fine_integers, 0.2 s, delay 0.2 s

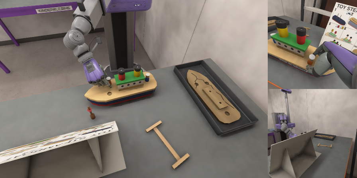R 658 -119 76, -6 42 -91, 99 14 0, 12, tips 16 24 121, 16 70 122, 7 32 73, -8 28 67, -17 30 58. Base. Camera 1102 -80 574, -61 11 -79, 17 99 1
65849,-11919,7622,-18273,-20993,-4087,1216,1566,2392,12104,1581,6973,12239,712,3243,7305,-792,2807,6735,-1698,3047,5849,0,0,0

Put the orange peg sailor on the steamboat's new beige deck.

65804,-11896,8561,-18274,-20995,-4094,2239,1503,1783,12202,1508,7439,12335,670,3417,8127,-838,3063,7597,-1716,3119,6522,-8,2,0
